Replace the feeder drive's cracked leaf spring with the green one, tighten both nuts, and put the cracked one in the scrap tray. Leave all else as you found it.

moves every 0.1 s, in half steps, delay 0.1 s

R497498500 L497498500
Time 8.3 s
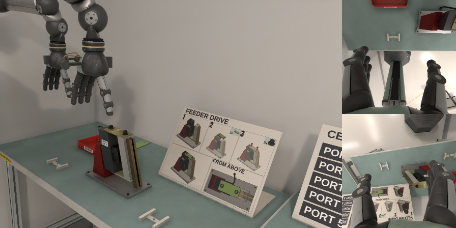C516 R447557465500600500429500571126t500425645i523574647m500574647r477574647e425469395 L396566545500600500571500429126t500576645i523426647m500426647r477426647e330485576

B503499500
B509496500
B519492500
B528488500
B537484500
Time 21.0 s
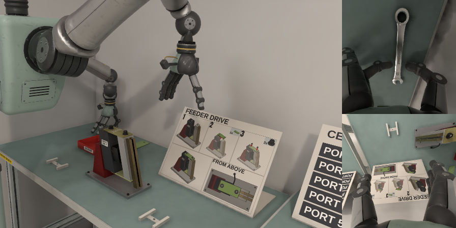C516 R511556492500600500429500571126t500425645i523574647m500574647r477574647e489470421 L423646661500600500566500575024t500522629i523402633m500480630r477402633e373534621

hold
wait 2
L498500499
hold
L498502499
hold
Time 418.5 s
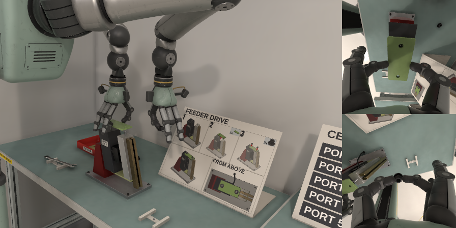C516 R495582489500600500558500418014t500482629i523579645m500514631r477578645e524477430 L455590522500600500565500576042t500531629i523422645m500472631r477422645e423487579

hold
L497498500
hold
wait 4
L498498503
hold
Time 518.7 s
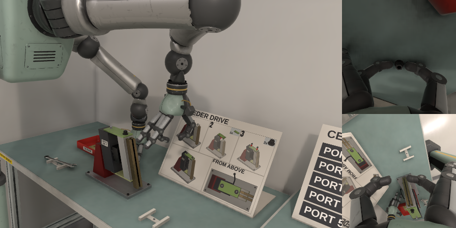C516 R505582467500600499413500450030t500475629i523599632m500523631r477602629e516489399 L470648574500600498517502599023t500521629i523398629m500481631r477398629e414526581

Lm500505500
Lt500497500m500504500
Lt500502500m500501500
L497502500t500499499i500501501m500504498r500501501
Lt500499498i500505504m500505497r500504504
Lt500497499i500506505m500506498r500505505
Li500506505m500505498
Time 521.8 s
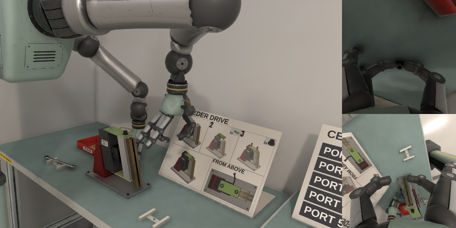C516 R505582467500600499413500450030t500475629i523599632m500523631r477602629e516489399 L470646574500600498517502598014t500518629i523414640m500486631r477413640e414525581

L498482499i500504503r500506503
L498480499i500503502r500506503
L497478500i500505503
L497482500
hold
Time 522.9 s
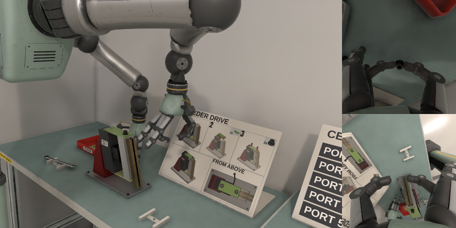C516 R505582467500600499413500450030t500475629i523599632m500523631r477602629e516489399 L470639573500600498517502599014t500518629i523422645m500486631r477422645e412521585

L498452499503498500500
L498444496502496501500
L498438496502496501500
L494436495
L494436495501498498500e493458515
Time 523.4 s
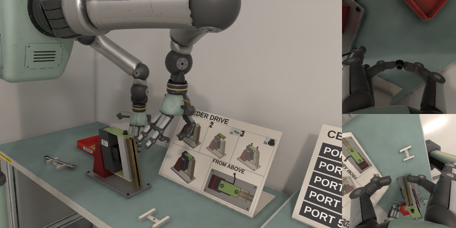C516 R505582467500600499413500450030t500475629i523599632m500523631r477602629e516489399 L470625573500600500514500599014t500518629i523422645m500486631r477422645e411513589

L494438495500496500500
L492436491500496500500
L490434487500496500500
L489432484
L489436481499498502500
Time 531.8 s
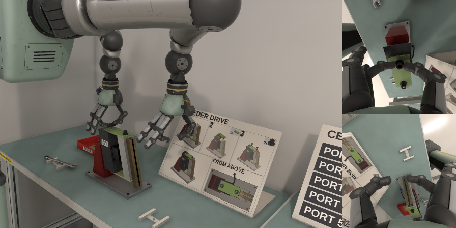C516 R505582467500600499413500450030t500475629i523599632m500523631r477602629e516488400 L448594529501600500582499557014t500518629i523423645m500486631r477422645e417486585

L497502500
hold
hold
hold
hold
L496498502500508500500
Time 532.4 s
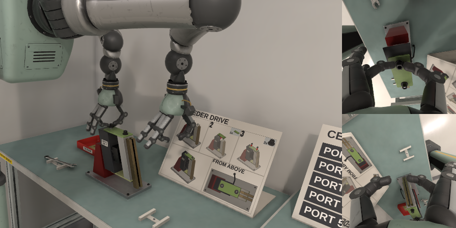C516 R505582467500600499413500450030t500475629i523599632m500523631r477602629e516488400 L448595529500600500583500556014t500518629i523423645m500486631r477422645e418487585

L496500502500524500500
L496500502500544500500
L496502502500562500500
L496502502500574500500
L496500502500578500500
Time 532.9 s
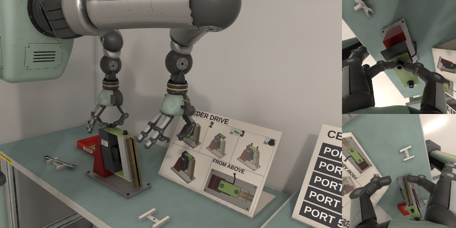C516 R505582467500600499413500450030t500475629i523599632m500523631r477602629e516488400 L448595529500600500596500528014t500518629i523423645m500486631r477422645e418485584

L497500500500580500500t500492496m500512493
L497500500500578500500
L497500500500578500500
L497500500500576500500
L496500499500578500500
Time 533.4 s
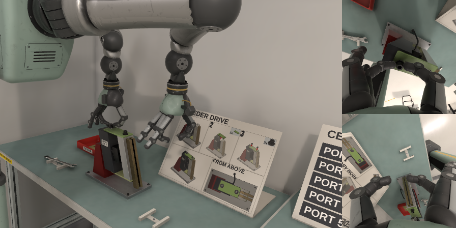C516 R506582467500600499413500450030t500475629i523599632m500523631r477602629e516488400 L448595529500600500590500457014t500518629i523423645m500486631r477422645e419481582

L494502501500578500500
L494500501500578500500
L494500501500578500500
L494500501500578500500
L494500501500578500500
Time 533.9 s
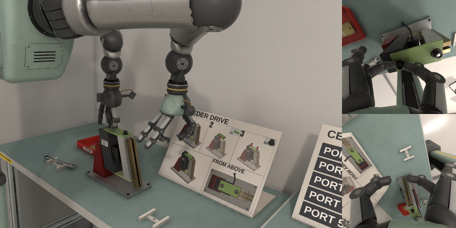C516 R506582467500600499413500450030t500475629i523599632m500523631r477602629e516488400 L449595529500600500539500408014t500518629i523423645m500486630r477422645e420477580

L494502501500578500500
L494502501500576500500
L493500499500576500500
L493500499500578500500
L493500502500572500500
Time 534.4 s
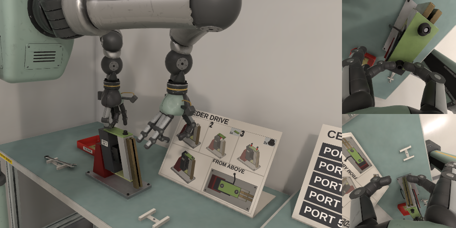C516 R505582467500600499413500450030t500475629i523599632m500523631r477602629e516488400 L449595529500600499468500405014t500518629i523423645m500486630r477422645e421472577

L493500502500558500500
L493502502500538500500
L493502502500518500500
L493500502
hold
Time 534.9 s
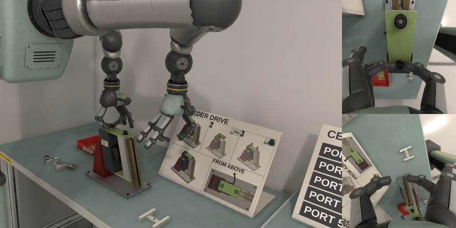C516 R505582467500600499413500450030t500475629i523599632m500523631r477602629e516488400 L449595528500600499430499429014t500518629i523423645m500486630r477422645e422470574

hold
hold
L497498500500500500500
hold
hold
hold
L497498500500500500500
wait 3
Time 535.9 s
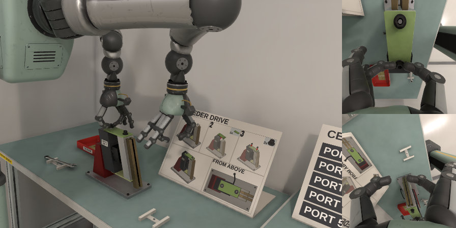C516 R505582467500600499413500450030t500475629i523599632m500523631r477602629e516488400 L449595528499600499429499430014t500518629i523423645m500486630r477422645e422470574

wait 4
Lt500493496m500510495
Lt500497498m500504498
Lt500501500m500499500
hold
Lt500501500
Lt500502500m500498500
Lt500503500m500497500
Li500493497m500496500r500493497
Lt500501500i500486493r500487493
Li500486492r500486492
L496500499500498500500i500487491r500487491
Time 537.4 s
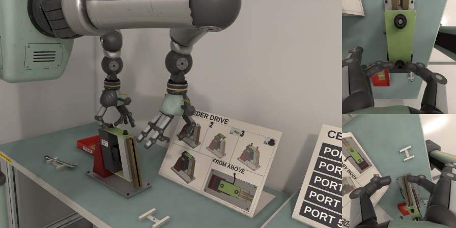C516 R505582467500600499413500450030t500475629i523599632m500523631r477602629e516488400 L449595528499600499429499429022t500521629i523414641m500482630r477414641e422469574

L494500501501480498500i500487491r500488491
L493502502501456498500i500489492r500490493
L493500502500430500500
L496500502500408500500r500496497
L496498502500400500500i500498498
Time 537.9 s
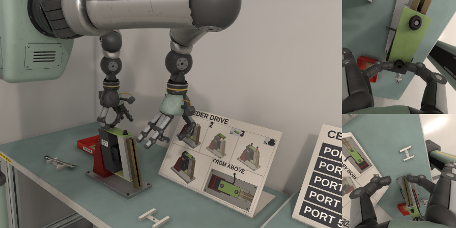C516 R505582467500600499413500450030t500475629i523599632m500523631r477602629e516488400 L448595529500600500463500407022t500521629i523399631m500481631r477398630e422472576

L497498500500398500500
L497498500500396500500e496522512
L497498500500396500500i500497497
L497498498500396500500
L496498499500398500500
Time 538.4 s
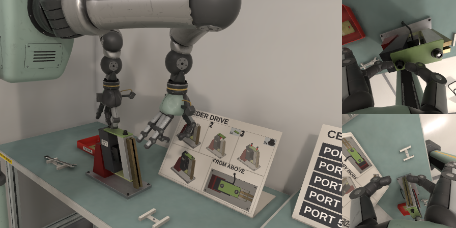C516 R505582467500600499413500450030t500475629i523599632m500523631r477602629e516488400 L448595529500600499555499416022t500521629i523400631m500481631r477397629e420479581

L497498500500398500500
L497500500500398500500e497522508
L498500499500394500500
L497498498500396500500
L497498498500398500500
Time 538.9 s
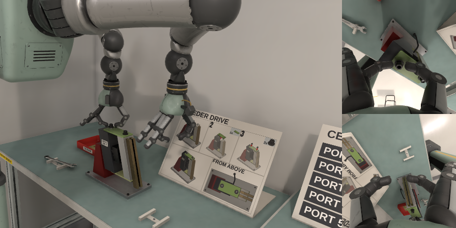C516 R505582467500600499413500450030t500475629i523599632m500523631r477602629e516488400 L448595529500600499600500498022t500521629i523400631m500481631r477397629e418485584

L496500499500396500500
L497500500500396500500e498520503
Re502502501 L497498500502398501500
L498498499500396500500
L496500499500400500500e500502500
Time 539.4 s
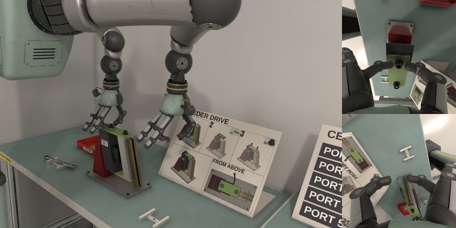C516 R505582467500600499413499450030t500475629i523599632m500523631r477602629e516488400 L448595528500600500558500582022t500521629i523400631m500481631r477397629e417492586

Re500498503 L496498499500412500500e505486494
L497500500501432498500
L494502501500460500500
L497496500
hold
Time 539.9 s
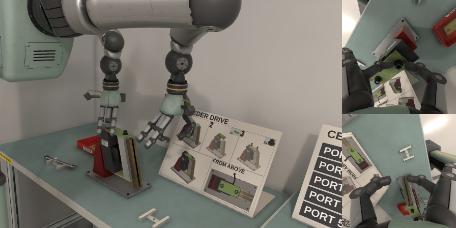C516 R505582467500600499413500450030t500475629i523599632m500523631r477602629e516488400 L448595528500600500500500600022t500521629i523400631m500481631r477397629e416492587

hold
Lt500499500i500498498m500501500
Lt500495500m500504500
Lm500505500
Lt500495500m500505500
Lt500496500i500497497m500501500
Lt500501499m500502499
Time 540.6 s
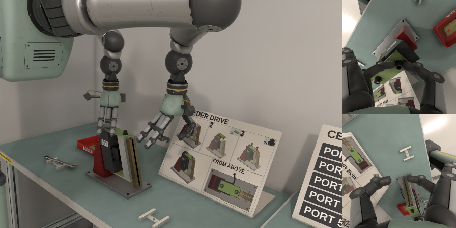C516 R505582467500600499413500450030t500475629i523599632m500523631r477602629e516488400 L448595528500600500500500600015t500517629i523401632m500484631r477397629e416493587

Lt500498498i500498498m500506497r500502502
L497500500500518500500t500499498i500500499r500504503
L497498500500544500500t500497498i500501500r500504504
L496498502500570500500i500501501m500507497r500504503
L498500503500590500500t500496498i500501500m500507497r500506505e506476492
L496500502501600498500t500495498i500500499m500508497r500506505
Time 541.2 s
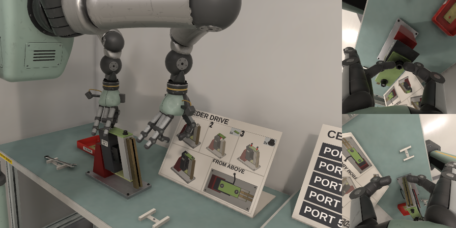C516 R505582467500600499413500450030t500475629i523599632m500523631r477602629e516488400 L448595528500600500530500595015t500518629i523405636m500485630r477401633e417491586

L496498502501602498500i500501501m500509496r500506505
L496500502500604500500t500494497i500507504m500510496r500503502
L496500502500604500500i500507504m500511495e507474488
L496500502500602500500t500493496i500503502m500512494r500501501
L497500500500604500500t500492496i500498499
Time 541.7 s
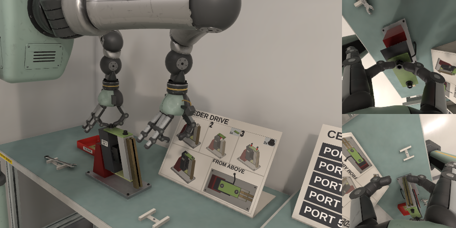C516 R506582467500600499413500450030t500475629i523599632m500523631r477602629e516489400 L448595528501600500595499530014t500518629i523411640m500486631r477409639e418484584

L497500500500602500500i500496497m500513493r500499500
L497500500500604500500e508474483
Re500496503 L497500500500604500500
L497500500500604500500i500504502r500501501
L496500499501604498500i500506504
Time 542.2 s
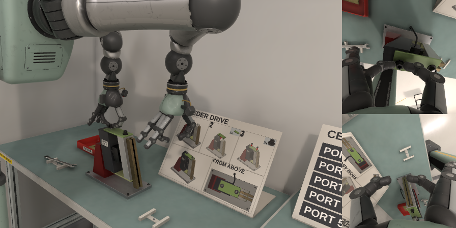C516 R505582467500600499413499450030t500475629i523599632m500523631r477602629e516489399 L448595529500600500579500438014t500518629i523411639m500486631r477411640e420477580

L494500501501604498500
L494500501500604500500i500505503m500512494e509472479
L496500499500604500500i500501500
L496500499500604500500
L494498501500602500500i500500499
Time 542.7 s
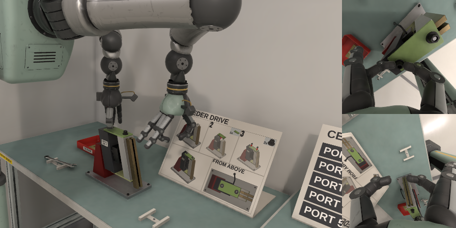C516 R506582467500600499413500450030t500475629i523599632m500523631r477602629e516488400 L448595529500600500493500400014t500518629i523417644m500486631r477411640e422470575

L494500501500588500500i500503501
L496500502500568500500i500504502m500511494
L495500504500540500500t500493496i500505502
L495500504500514500500
hold
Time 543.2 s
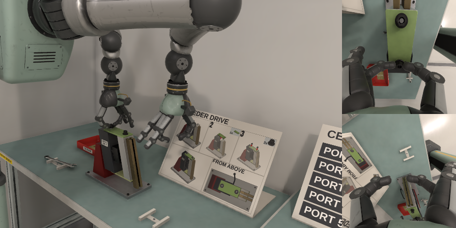C516 R505582467500600499413500450030t500475629i523599632m500523631r477602629e516488400 L449595528500600499430500428014t500518629i523420644m500486631r477411640e423466571

hold
hold
L497498500500500500500
hold
hold
hold
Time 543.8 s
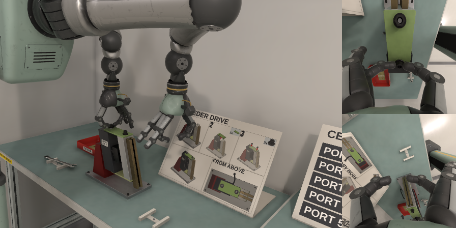C516 R505582467500600499413500450030t500475629i523599632m500523631r477602629e516488400 L449595528500600499429499430014t500518629i523423645m500486631r477411640e423466571

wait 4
Lt500494497m500508496
Lt500498499m500503499
Lt500501500m500499500
hold
Lt500501500
Lt500502500m500498500
Lt500503500i500493497m500496500r500496497
Li500486493r500493495
Li500486492r500490492
Li500487491
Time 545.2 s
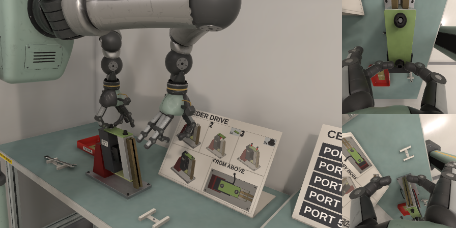C516 R505582467500600499413500450030t500475629i523599632m500523631r477602629e516488400 L449595528500600499429499429021t500521629i523414641m500482631r477407637e423466571

L496500499500498500500i500487491
L496500499500478500500i500491494r500496497
L494500501500454500500i500494495
L495500504501428498500i500497497
L494500501500408500500t500499500r500496497
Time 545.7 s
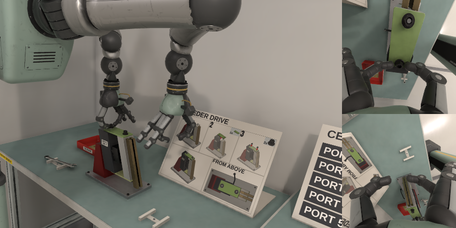C516 R505582467500600499413500450030t500475629i523599632m500523631r477602629e516488400 L448595529500600500448499414022t500521629i523400632m500481631r477402633e423467572

L496498499500400500500r500496496
L496498499500398500500e496522515
L497500500500396500500
L498500499500396500500
L497500500500398500500
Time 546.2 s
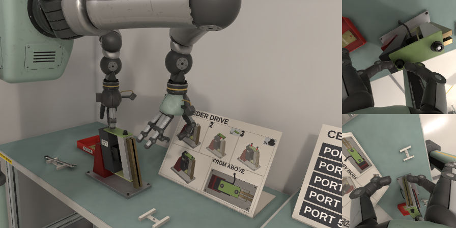C516 R505582467500600499413500450030t500475629i523599632m500523631r477602629e516488400 L448595529500600499540499408022t500520629i523398629m500481631r477398629e421474578

L497498500500398500500
L497500500500394500500e497522510
L497498500500396500500
L497498498500398500500
L498498499500396500500
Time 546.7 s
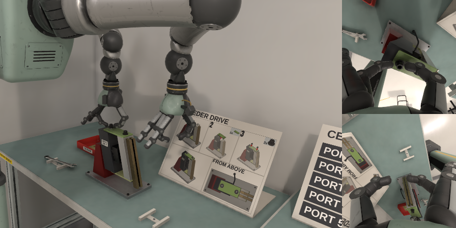C516 R505582467500600499413500450030t500475629i523599632m500523631r477602629e516488400 L448595529500600499598500481021t500520629i523398629m500481631r477398629e419480582

L497498500500396500500
L497498500500396500500e497522508
Re500504500 L497500500502398501500
L497500500502398501500e496522505
L496500499500398500500
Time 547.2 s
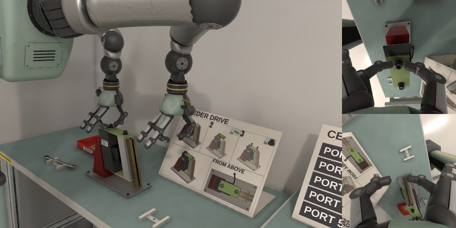C516 R505583467500600499413499450030t500475629i523599632m500523631r477602629e516487400 L448596529500600500571500571021t500520629i523398629m500481631r477398629e418488585

L498496499501400498500
L496500499500414500500
L496500499500434500500
L497498500500462500500
hold
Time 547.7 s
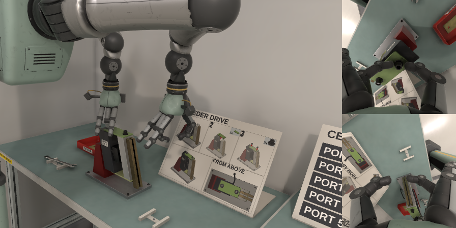C516 R505582467500600499413500450030t500475629i523599632m500523631r477602629e516489399 L448595528500600500502500600021t500520629i523398629m500481631r477398629e416493587

hold
L496500499t500499500m500502500
Lt500495500m500505500
Lm500506500
L497498500
Lt500501499m500502499
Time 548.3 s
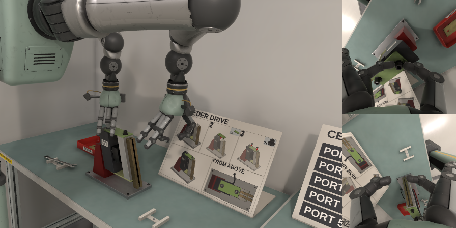C516 R505582467500600499413500450030t500475629i523599632m500523631r477602629e516489399 L448595528500600500500500600015t500517630i523398629m500484632r477398629e416494587

Lt500499498i500501502m500506497r500502502
L497500500500502500500t500498498i500504503m500506496r500504503
L499500502500522500500i500506505m500506497r500505504
L499498502500546500500t500497499i500505504m500507497r500506504
L496498502500572500500t500496498i500501501m500508496r500504504
L496500502500592500500i500499499m500509496r500504503
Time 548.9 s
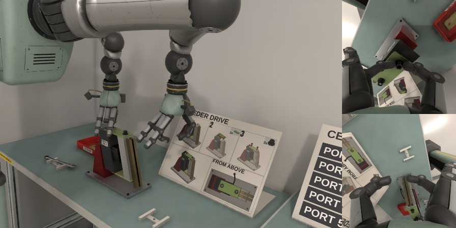C516 R505582467500600499413500450030t500475629i523599632m500523631r477602629e516489399 L448595528500600500517500599015t500517629i523406636m500485631r477402633e416493586

L496500502500602500500t500495497i500499499r500505504e505476494
L496500502498604499500i500501501m500510495r500506504
L496500502500604500500t500494497i500504503m500511495r500507504
L496500502500602500500i500506504m500512494r500507504e509476489
L494500501500604500500t500493496i500504503r500507504
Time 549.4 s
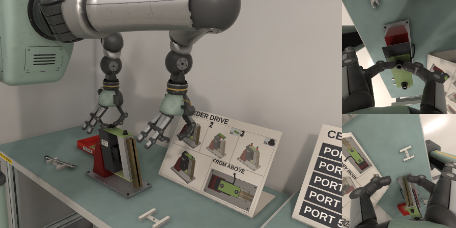C516 R505582467500600499413500450030t500475629i523599632m500523631r477602629e516489399 L448595528500600500589500546015t500517629i523406637m500485631r477409638e417487585

L494502501500604500500i500503502m500513493r500506504
L494502501500602500500i500503502r500506503
L494500501500602500500i500502501m500512493r500506503e505474486
L496500499500602500500
L496500499500604500500i500502501r500503501
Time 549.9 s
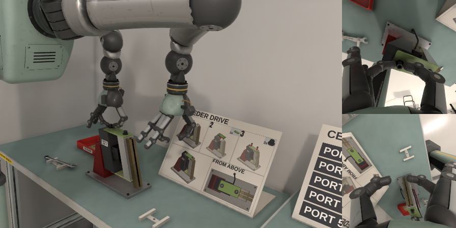C516 R505582467500600499413500450030t500475629i523599632m500523631r477602629e516488400 L448595529500600500588500453014t500518629i523412641m500486631r477419644e419481582

L496500499500606500500i500503502r500502501
L496500499500606500500e506474482
L496500499500604500500
L494502501500604500500
L494502501500604500500e508476481
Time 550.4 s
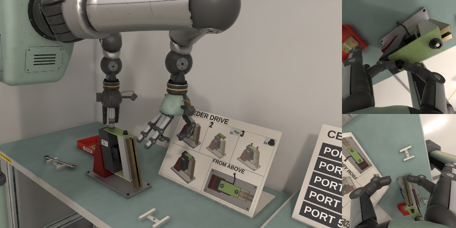C516 R506582467500600499413500450030t500475629i523599632m500523631r477602629e516489399 L448595529500600500511500401014t500518629i523415642m500486631r477422645e421474577

L494502501500600500500i500499499
L494500501500584500500
L494500501500564500500
L494500501500538500500i500502501
L493500502500514500500
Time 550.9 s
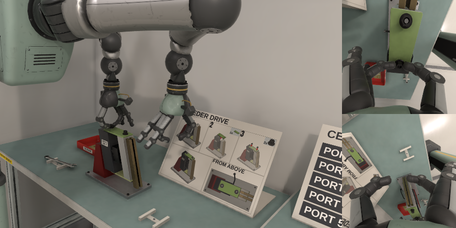C516 R506582467500600499413500450030t500475629i523599632m500523631r477602629e516489400 L449595528500600500434500425014t500518629i523415642m500486631r477422645e422468573

hold
Li500503501m500512494
hold
hold
L497498500500500500500i500503501
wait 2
